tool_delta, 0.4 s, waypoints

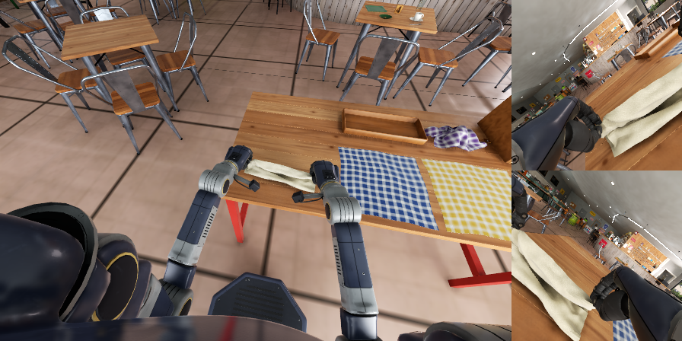R 208 570 384, 3 89 45, 6 -45 89, 0, tips 16 53 119, 21 55 124, 4 54 125, -12 51 121, -28 53 109. L -32 577 451, 15 89 42, -31 45 -84, 0, tips 16 -49 120, 20 -60 126, 4 -54 124, -13 -52 122, -28 -53 109. Base. Head 12 54. Camera 661, 0 81 58, 100 0 0

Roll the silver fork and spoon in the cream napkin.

R503473502493502497500t502514492i499486494m501493497r500500500l500501500 L503520503507502502500t502484492i499520492m500505497r500500500l500500500 B500500500 E499500
